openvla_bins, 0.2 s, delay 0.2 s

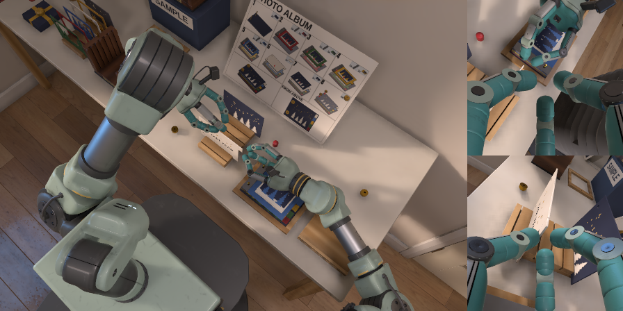R 47 -3 979, -74 -47 48, 65 -68 34, 13, tips 0 -15 146, 12 7 146, -12 7 146. L -35 -77 881, 65 60 48, 28 40 -88, 19, tips 0 18 147, 15 -9 147, -15 -9 147. Base. Camera 1802, 2 -42 -91

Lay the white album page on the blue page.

125 126 130 128 128 128 24 128 128 128 128 128 128 128 128 128 128 128 128 128 128 128 35 128 128 128 128 128 128 128 128 128 128 128 128
